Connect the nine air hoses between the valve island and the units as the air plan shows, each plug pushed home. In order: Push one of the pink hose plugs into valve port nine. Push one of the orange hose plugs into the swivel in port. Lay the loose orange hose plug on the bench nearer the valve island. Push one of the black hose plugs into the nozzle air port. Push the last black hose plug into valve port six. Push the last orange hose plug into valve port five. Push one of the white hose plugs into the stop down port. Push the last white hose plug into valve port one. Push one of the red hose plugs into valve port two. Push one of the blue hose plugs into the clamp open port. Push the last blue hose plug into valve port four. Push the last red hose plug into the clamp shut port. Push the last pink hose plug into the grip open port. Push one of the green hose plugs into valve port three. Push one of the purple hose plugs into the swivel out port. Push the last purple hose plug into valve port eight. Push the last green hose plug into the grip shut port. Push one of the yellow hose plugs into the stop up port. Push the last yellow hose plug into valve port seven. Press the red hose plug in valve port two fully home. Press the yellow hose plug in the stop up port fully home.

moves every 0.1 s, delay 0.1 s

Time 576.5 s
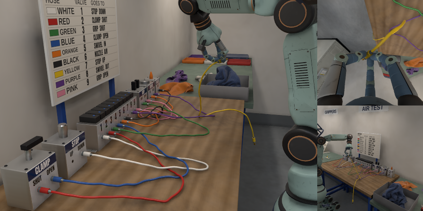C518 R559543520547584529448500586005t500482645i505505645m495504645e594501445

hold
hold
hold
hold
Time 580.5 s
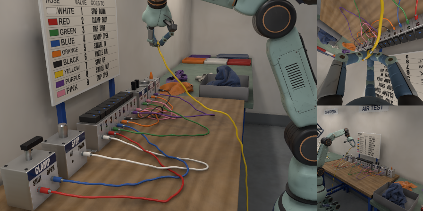C518 R495525496491584554402500482004t500483644i504505644m495504645e580506449

R467498461500481500500
R469499458500489501500
R472501455499490501500
R477502454499486500500
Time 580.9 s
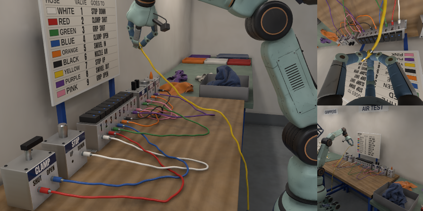C518 R481524478479584550408501460003t500484644i504505644m494504645e573508447

R481502452500480500500t500522488i473482474m529482473
R484503451500475501500i473481473m529482472
R486503451499471501500
R487504451499469500500t500518490i475482476m527483475
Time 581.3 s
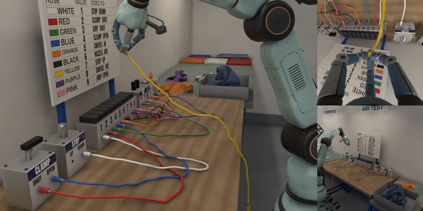C518 R473525456462584540428501431000t500491641i504501643m494500644e575507444

R488505451499469500500t500514492
R489504453499472500500t500494506i505504504m497506503
R493502470499483500500t500495504i499501500m503502500
Rt500506497i484493489m517494489
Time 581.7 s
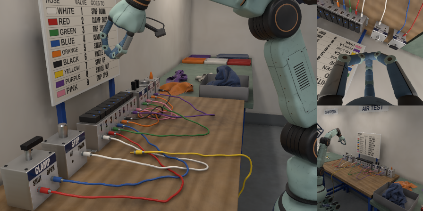C518 R468527438451584524458501409002t500488645i506502645m493502645e577506443

Rt500501502i502503501m498503501
R500500500500500500500
Ri504504502
Rt500504497i493497496m508497496
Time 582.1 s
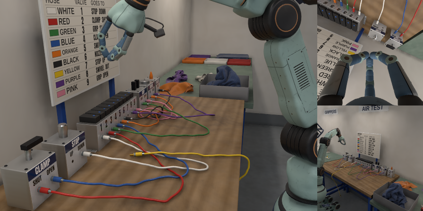C518 R468527437451584523458501409004t500488647i508505646m492504646e577506443

Rt500501500i501500501m500501501
Rm499501501
hold
Ri501501500
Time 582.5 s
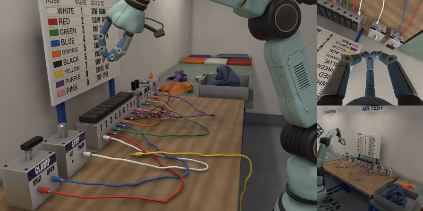C518 R468527437451584523458501409003t500489646i508504647m492504646e577506443

hold
hold
hold
hold
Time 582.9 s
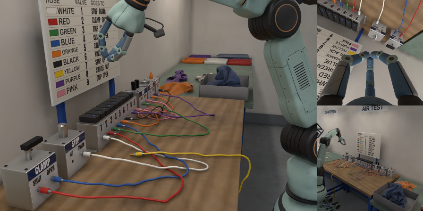C518 R468527437451584523458501409004t500489647i509505646m492505647e577506443

hold
hold
hold
hold
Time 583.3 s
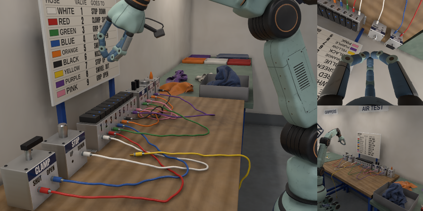C518 R468527437451584523458501409004t500489647i509505646m492505647e577506443

hold
hold
hold
hold
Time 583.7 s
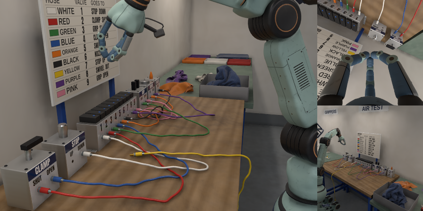C518 R468527437451584523458501409004t500489647i509505646m492505647e577506443

hold
hold
hold
hold
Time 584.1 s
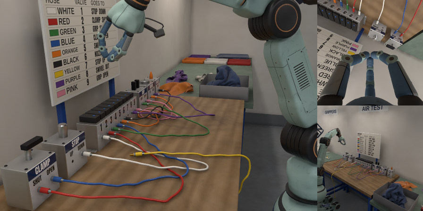C518 R468527437451584523458501409004t500489647i509505646m492505647e577506443

hold
hold
hold
hold
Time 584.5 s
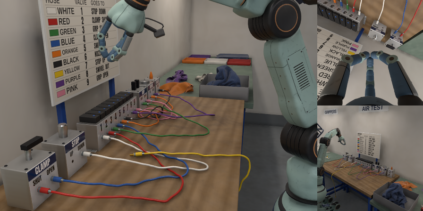C518 R468527437451584523458501409004t500489647i509505646m492505647e577506443

hold
hold
hold
hold
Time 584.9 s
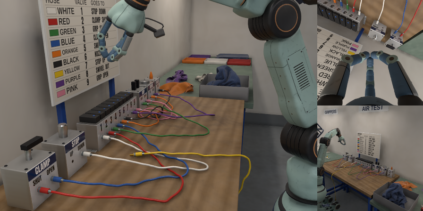C518 R468527437451584523458501409004t500489647i509505646m492505647e577506443

hold
hold
hold
hold
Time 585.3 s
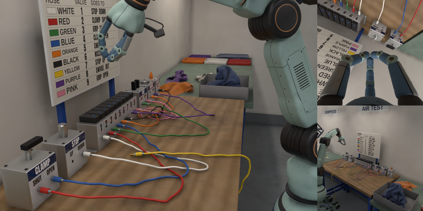C518 R468527437451584523458501409004t500489647i509505646m492505647e577506443

hold
hold
hold
hold
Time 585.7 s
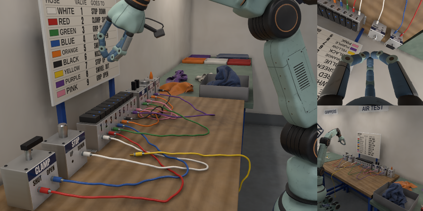C518 R468527437451584523458501409004t500489647i509505646m492505647e577506443

hold
hold
hold
hold
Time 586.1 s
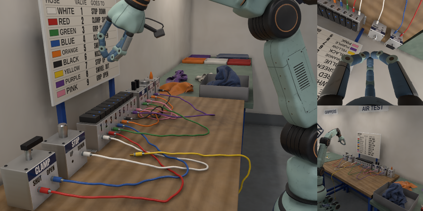C518 R468527437451584523458501409004t500489647i509505646m492505647e577506443

hold
hold
hold
hold
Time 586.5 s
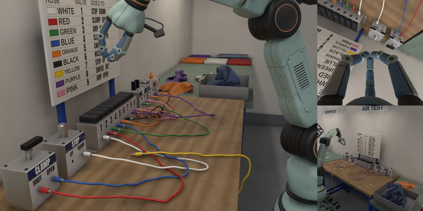C518 R468527437451584523458501409004t500489647i509505646m492505647e577506443

hold
hold
hold
hold
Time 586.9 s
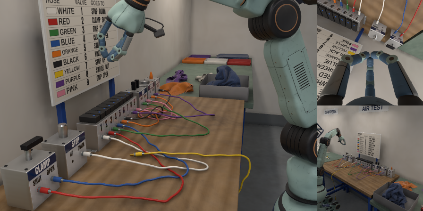C518 R468527437451584523458501409004t500489647i509505646m492505647e577506443

hold
Rt500496500i501501500
Rt500487499
Rt500487499
Rt500484500
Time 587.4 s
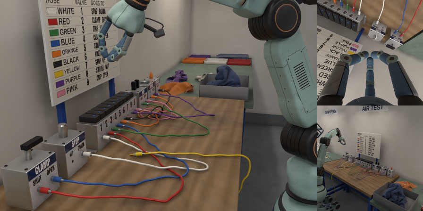C518 R468527437451584523458501409010t500482646i510506646m492505647e577506443

Rt500487501
hold
hold
hold
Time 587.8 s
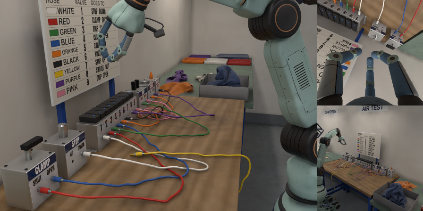C518 R468527437451584523458501409020t500467647i510506646m492505647e577506443

hold
R503506503500498500500
R506514506499496500500
R511529511499493499500
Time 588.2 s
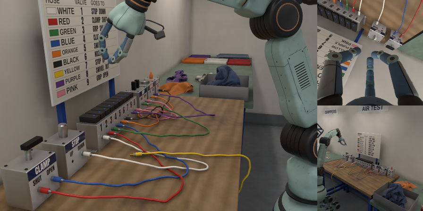C518 R469530439450584522461500408020t500466647i510506646m492505647e580505444

R513544514499489498500
R515553516498487498500
R515555515498486498500
R515557515498486497500
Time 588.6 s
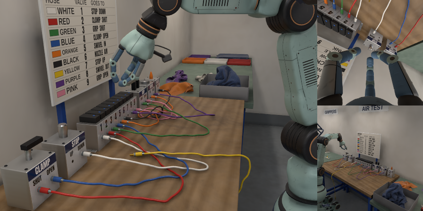C518 R475551444449586511478499402021t500466647i510506646m492505647e593502448

R514556515498487497500
R514557515499487497500
R514556514499487498500
R513557514499488498500
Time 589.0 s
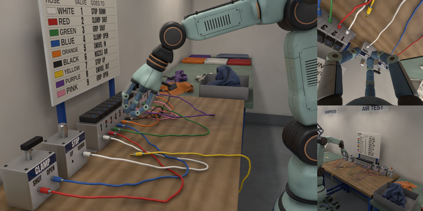C518 R480573450452587500496498400021t500466647i510506646m492505647e596501448

R512557513500489498500
R509552511500492498500
R508545509500494498500
R505532505
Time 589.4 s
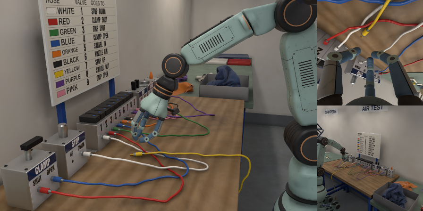C518 R485599455455589492511496401021t500466647i510506646m492505647e589503448

R503519502
R501508500
R500503500
hold
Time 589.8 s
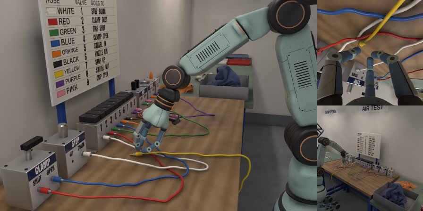C518 R486604455455589492512497401021t500466647i510506646m492505647e587503449

hold
hold
R487496501500506497500
R474493503500512493500
R468492503500514492500
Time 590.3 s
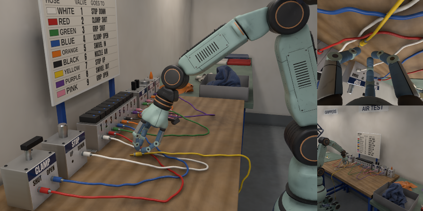C518 R482603456458590494506496400021t500466647i510506646m492505647e582505449

R470495503500513493500
R481509501500508495500
R494523500500503498500
R500524500
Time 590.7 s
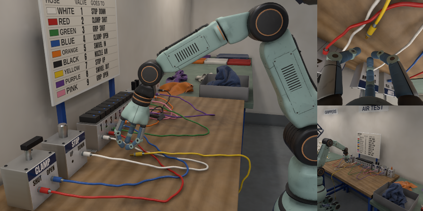C518 R472605457466594500490497401021t500466647i510506646m492505647e571509450

R501518500
R500511500
R501506500
R505502502
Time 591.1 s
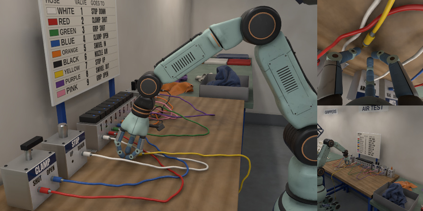C518 R473612457466594500490497401021t500466647i510506646m492505647e569510450

R510500503
R512500503
R512500502
R512500501
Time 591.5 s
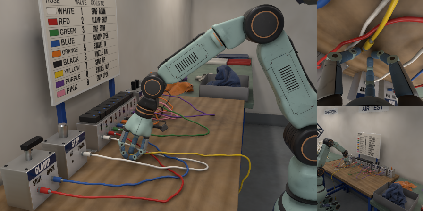C518 R476612458466594500490496401021t500466647i510506646m492505647e572509450

R512500501
R512500501
R512499500
hold
